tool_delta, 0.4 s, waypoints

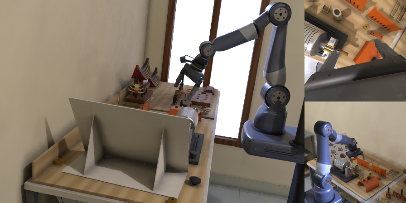R 184 416 1625, -38 92 6, -52 -27 81, 102. Base. Camera 634, 3 28 96, 100 -9 0

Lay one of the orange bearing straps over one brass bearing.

R467626555511486550500 B500500500
